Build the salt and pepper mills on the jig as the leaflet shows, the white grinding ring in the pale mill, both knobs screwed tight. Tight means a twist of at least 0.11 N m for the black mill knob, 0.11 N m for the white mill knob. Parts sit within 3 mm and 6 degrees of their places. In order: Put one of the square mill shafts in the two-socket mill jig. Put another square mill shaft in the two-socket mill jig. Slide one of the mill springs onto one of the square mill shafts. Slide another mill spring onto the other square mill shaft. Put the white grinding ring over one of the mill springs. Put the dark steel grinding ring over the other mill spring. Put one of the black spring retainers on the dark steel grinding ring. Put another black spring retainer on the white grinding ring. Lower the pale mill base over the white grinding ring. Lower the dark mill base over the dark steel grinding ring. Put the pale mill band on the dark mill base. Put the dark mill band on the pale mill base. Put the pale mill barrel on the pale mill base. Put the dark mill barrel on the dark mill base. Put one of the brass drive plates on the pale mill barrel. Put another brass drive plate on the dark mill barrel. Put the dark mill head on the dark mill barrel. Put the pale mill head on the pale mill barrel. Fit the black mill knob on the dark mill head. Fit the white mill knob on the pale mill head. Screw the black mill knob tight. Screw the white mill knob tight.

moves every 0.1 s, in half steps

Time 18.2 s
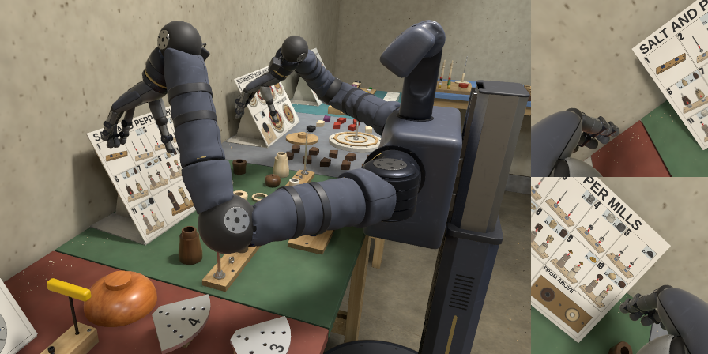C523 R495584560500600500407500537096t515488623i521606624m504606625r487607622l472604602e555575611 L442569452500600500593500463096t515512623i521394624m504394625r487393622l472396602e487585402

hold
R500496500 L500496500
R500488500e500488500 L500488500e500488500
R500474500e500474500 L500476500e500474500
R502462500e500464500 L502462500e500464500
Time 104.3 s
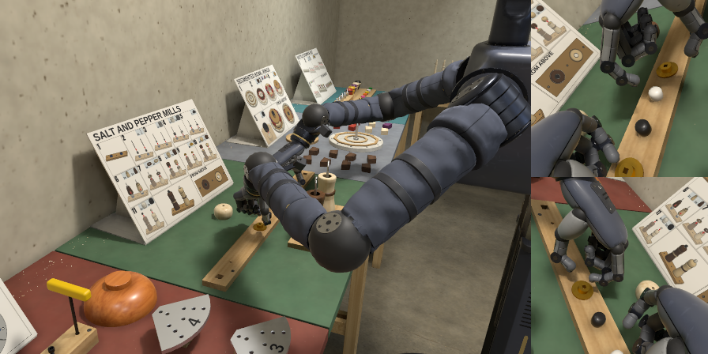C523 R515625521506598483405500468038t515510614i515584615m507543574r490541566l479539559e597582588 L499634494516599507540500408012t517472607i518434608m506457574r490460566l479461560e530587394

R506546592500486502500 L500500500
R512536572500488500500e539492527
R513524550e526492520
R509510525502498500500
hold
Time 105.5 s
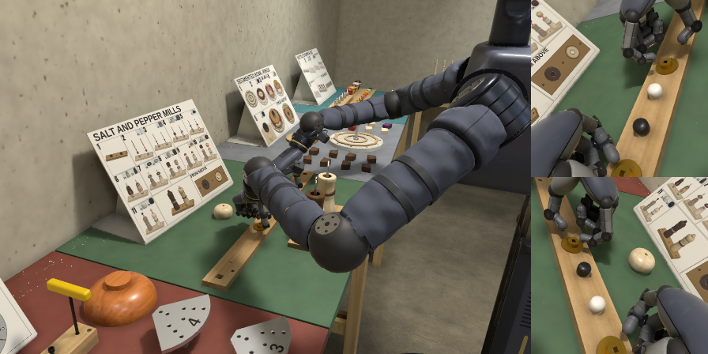C523 R516636537507599484408500461023t517520607i517573608m507543574r490541566l478539559e604582594 L499637496516598507540500408012t517472607i518434608m506457574r490460567l479461560e530589396

R489520494t500508499 L497528510
R492518497t500504500i500495500 L497516504
R498516500t500497500i500498499m500500499r500500499 L502506500
R500514500t500498500i500499500m499500500r500499500
R498512498t500502500
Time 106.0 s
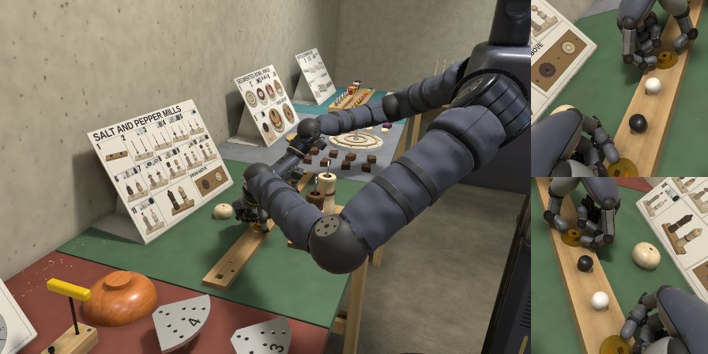C523 R514640537507598484408500461017t517524606i517567607m506543574r490540566l478539559e603584592 L498641497516598507540500408012t517472607i518434608m506457574r490460567l479461560e531591398

R498508498m500500501r500500501
Rt500500499i500498500
Rt501502499i501496499m500500498r500501498l500501499 Lt501500499
Rt500501500m500500497r500500497l501500497
R500500502t500501500m500500497r500500497l501500497 Lt500496500i500504500
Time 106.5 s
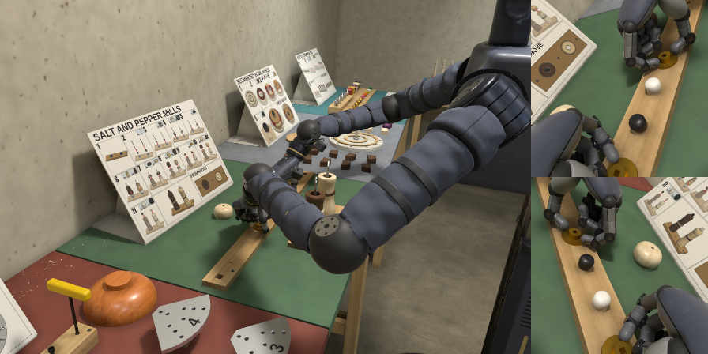C523 R514641536507599484408500461011t517528606i518563607m506543572r490540564l479539557e603584591 L499641497516598507540500408011t518472606i518434608m506457574r490460567l479461560e531591398

Rt500501500i500497500m500500497r500500497l501500498 Lt500495500i501505500
Rt500502500m500500497r500500497l500501498 Li501505500
Ri500498500m500500497 Li501505500
Rt500503500i500498500r500501498l500501498 Lt500501499i500502499m500500499r500500499l500500499
Ri500497499m500501498 Lt500500499i500503498m500500497r500500497l500500497
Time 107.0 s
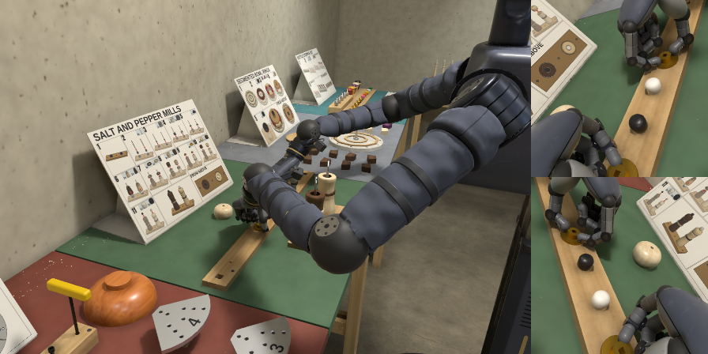C523 R514641537507599484408500461007t517530606i518561607m506543568r490541560l479540554e603584591 L499641497516598507540500408007t518469606i518439608m506457574r490460566l478461559e531591398

Rr500501498 Li500502498l501500497
Rt501502499i501497499 Lt500496499i500503499m500500497r500500497
Rt501502499 Lm500500497r500500497l501499498
Lm500500497r500500497l500500498
R500500500i500496499 Lm500500497l500500498
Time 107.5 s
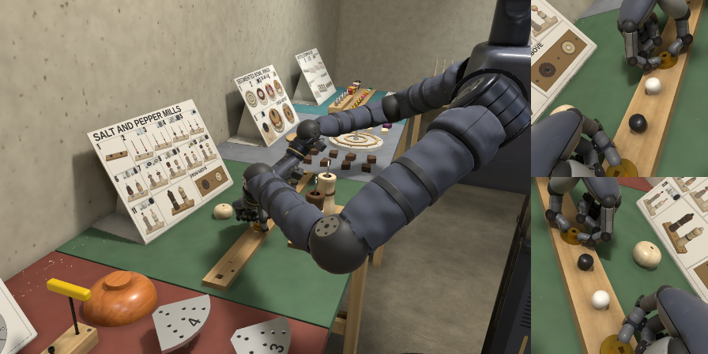C523 R514641537507599484408500461006t518532606i519561607m506544566r490541559l479540554e603584591 L499641497516598507540500408005t518468606i518439608m506457569r490460562l479460556e531591398

Lr500499498l500499498
hold
R500498500 L500498500
R500488500 L500486500i501504498m500499499r500499499
R500470500 L500470500
R509448495 L510448497
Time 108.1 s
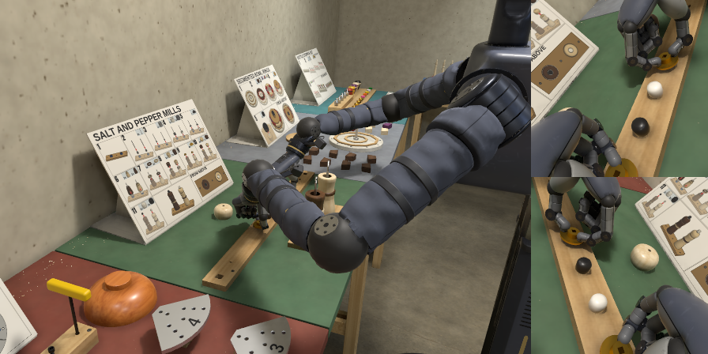C523 R514640537507599484408500461006t518532606i518560608m506544566r490541559l479540554e603583592 L498639497516598507540500408006t518468606i518439608m506456567r490459559l479459554e530590397

R520430489 L523428495
R533418480 L537416493
R542414471e513466524 L550414491
R551416466500502500500e511466522 L558418488
R553420465e510470517 L562420488
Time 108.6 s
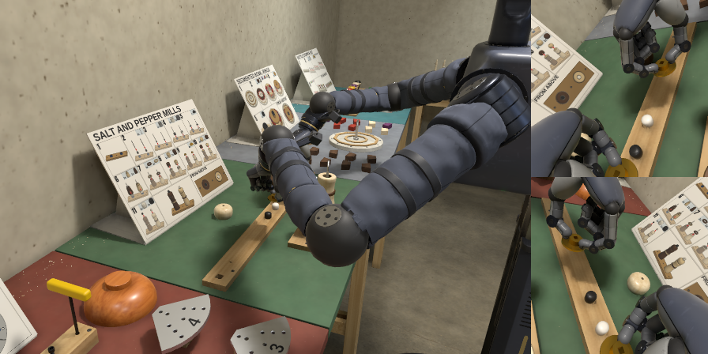C523 R523617531506599484408499461006t518532606i518560608m506544566r490541559l479540554e606575597 L509617495515599507540500408006t518468606i518439608m506456566r490459559l479459554e528583392

R555422463e508472515 L564422486
R557424463 L568424487
R562430462t499501499 L570430487
R560442462498502498500 L570442487
R544472470 L554472489
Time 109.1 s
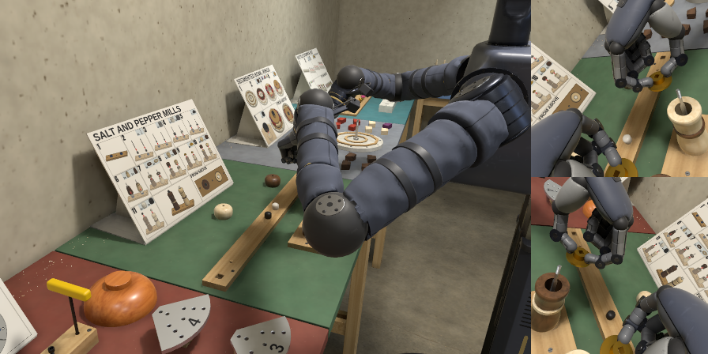C523 R538599522506599484408499462006t518532606i518560608m506544566r490541559l479540554e607569601 L526599492515599507540501408006t518468606i518439608m506456566r490459559l479459554e527577390

R529500480 L533500492
R513508490 L514510498
hold
hold
L500498500
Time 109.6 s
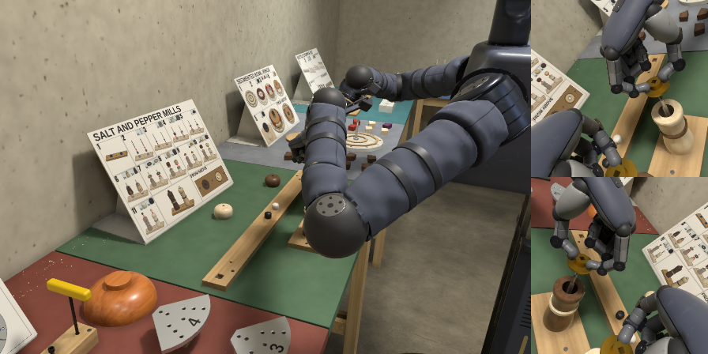C523 R543598518507598484407500463006t518532606i518560608m506544566r490541559l479540554e607569600 L532598491516598507540500408006t518468606i518439608m506456566r490459559l479459554e527578389

R500502500 L500500498
R500512500500498500500 L500510498
R500520500502496502500 L500520498498498500500
R500524500 L500524500
R500524500500498500500 L500522500500500502500
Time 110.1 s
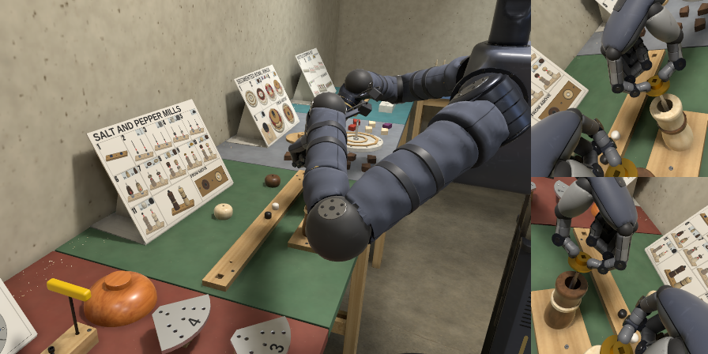C523 R543602518506599484408499461006t518532606i518560608m506544566r490541559l479540554e608571600 L532602490516599506541499409006t518468606i518439608m506456566r490459559l479459554e528579388

R500522500 L502522500
R502522498 L500522500
R502522498 L500524500
R500522500 L500522500
R500522500 L500522500
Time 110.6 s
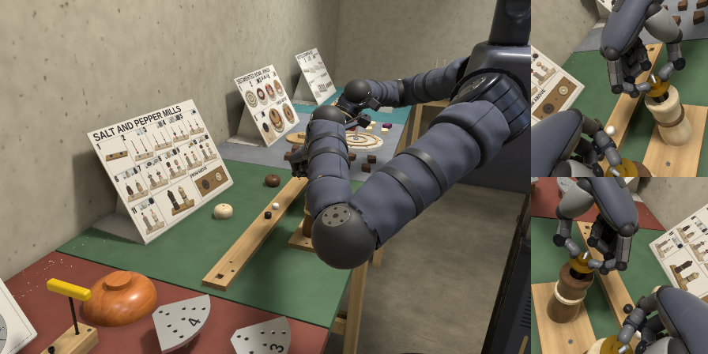C523 R543608518506599484408500460006t518532606i518560608m506544566r490541559l479540554e610574600 L532607490515599506540500409006t518468606i518439608m506456566r490459559l479459554e530581387

R500522500 L500522500
R500522500 L500520500
R500520500 L500520500
R500512500
hold
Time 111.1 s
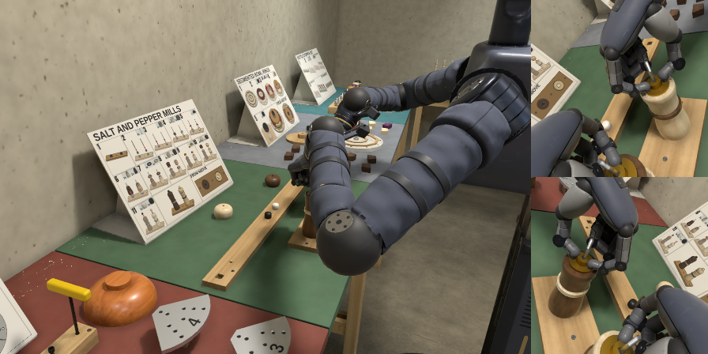C523 R543613518506599484408499460006t518532606i518560608m506544566r490541559l479540554e611577599 L532613490515599506541499409006t518468606i518439608m506456566r490459559l479459554e532583386

hold
Rt499501500 L500500500t500498499i500503499
Ri500499500 Lt500499500i500501500
Rt500499500i500501500 Lt500501500i500499500
Rt500497501i500502500 Lt500503500i500498499
Rt500496500i500503500 Lt500504500i500497499
Rt500495501i499504500 Lt500505500i500496500
